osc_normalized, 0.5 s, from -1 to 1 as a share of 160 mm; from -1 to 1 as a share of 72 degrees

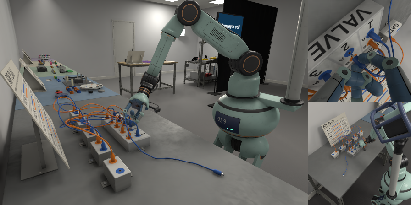R 557 -122 72, 66 46 -59, 47 36 81, 18, tips 0 28 102, 12 -1 143, -10 -3 142. Base. Camera 876 538 390, -53 -80 -30, -84 55 1

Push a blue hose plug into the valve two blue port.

[-0.004, 0.005, -0.058, 0.000, 0.000, 0.000, 0.81, 0.000, 0.000, 0.000, 0.000, 0.000, 0.000, 0.000, 0.000, 0.000, 0.000, 0.000, 0.000]
